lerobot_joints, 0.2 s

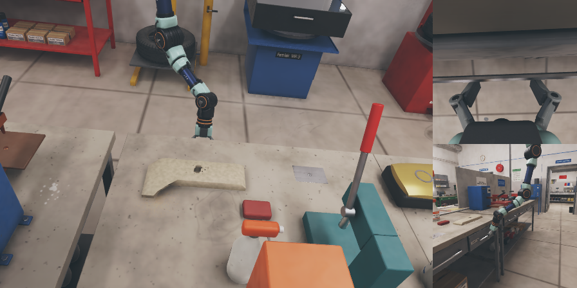R joints 18 6 56 -21 -49 57, 349 -178 38, 17 -33 -93, -89 -45 0, 94. Torso joints 447. Base. Camera 780 -1097 1001, -28 69 -66, 88 46 11
{"j1.pos": 18.1, "j2.pos": 6.1, "j3.pos": 56.3, "j4.pos": -20.8, "j5.pos": -48.5, "j6.pos": 56.9, "grip.pos": 98, "t1.pos": 447.2, "forward.pos": 0.0, "left.pos": 0.0, "turn_left.pos": 0.0}

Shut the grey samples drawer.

{"j1.pos": 18.8, "j2.pos": 6.9, "j3.pos": 55.4, "j4.pos": -20.6, "j5.pos": -48.1, "j6.pos": 56.4, "grip.pos": 98, "t1.pos": 447.3, "forward.pos": -0.1, "left.pos": 0.1, "turn_left.pos": 0.0}
